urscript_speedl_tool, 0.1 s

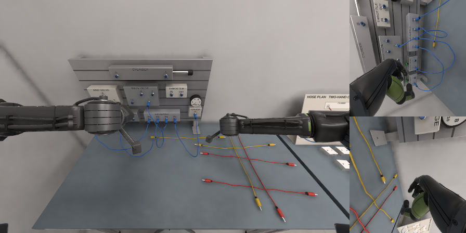R 311 452 427, 70 71 11, -15 0 99, 13, tips 17 27 106, 17 67 108, 6 44 74, -10 40 66, -21 39 60. L -227 319 324, -67 71 24, -42 -9 -90, 13, tips 18 -27 107, 17 -67 108, 6 -44 75, -10 -40 66, -21 -39 60. Base. Head 0 40. Camera 1442, 0 65 76, 100 0 0

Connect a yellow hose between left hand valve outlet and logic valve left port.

speedl(in_tool([0.091, 0.116, 0.096, 0.22, -0.01, 0.23]), a=5) # right
rq_move(220) # right
set_thumb([0.000, 0.000, 0.000]) # right
set_index([0.000, 0.000, 0.000]) # right
set_middle([0.000, 0.000, 0.000]) # right
set_ring([0.000, 0.000, 0.000]) # right
set_little([0.000, 0.000, 0.000]) # right
speedl(in_tool([0.000, 0.000, 0.000, 0.00, 0.00, 0.00]), a=5) # left
rq_move(219) # left
set_thumb([0.000, 0.000, 0.000]) # left
set_index([0.000, 0.000, 0.000]) # left
set_middle([0.000, 0.000, 0.000]) # left
set_ring([0.000, 0.000, 0.000]) # left
set_little([0.000, 0.000, 0.000]) # left
set_base([0.000, 0.000, 0.00])
set_head([0.00, 0.00])
